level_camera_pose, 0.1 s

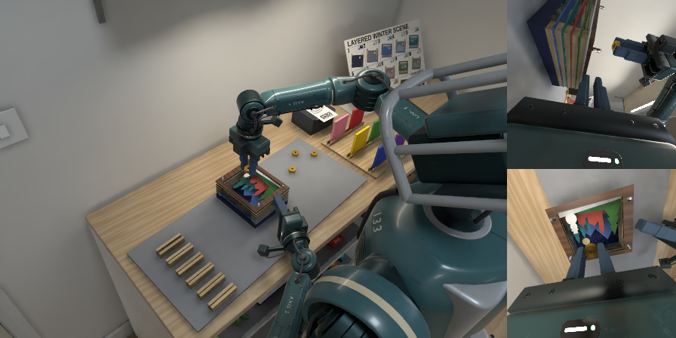R 7 744 787, -1 100 0, 70 0 -71, 23. L 90 798 710, -28 0 96, 0 -100 0, 9. Base. Camera 1694, 2 69 72, 100 -3 0
R502686447499600500570500429023 L523700427472500596500400500009 B500500500

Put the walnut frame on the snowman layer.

R502686447499600500570500429000 L523700427472499596500400499010
